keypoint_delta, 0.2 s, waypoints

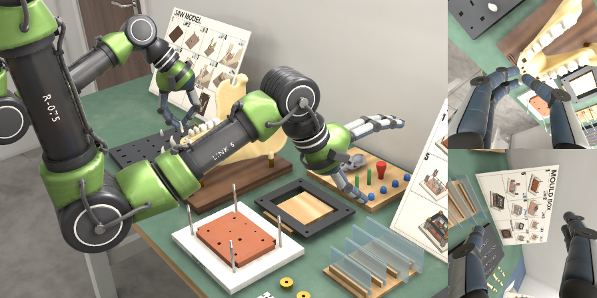R 216 548 883, 81 48 34, 41 -87 27, 126, tips 0 -75 146, 12 74 147, -12 74 147. L -162 620 1246, -1 100 0, 99 1 -12, 1, tips 0 7 144, 12 -13 146, -12 -9 145. Base. Camera 809, -5 49 87, 100 10 0

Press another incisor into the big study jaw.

R501499500497502500498502501t500500500i500500500m500500500 L504515496498500499507500497t500497500i500500500m500505498 B500500500
